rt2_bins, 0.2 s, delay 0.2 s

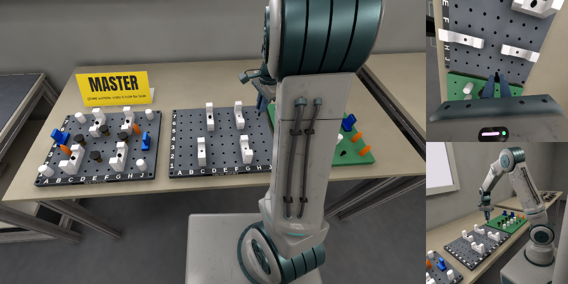R 506 -30 139, 0 0 -100, 93 36 0, 11. Base. Head -1 54. Camera -4 149 644, 58 -1 -81, -1 -100 0

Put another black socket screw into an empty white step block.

0 140 144 114 128 128 156 254 128 128 128 128 128
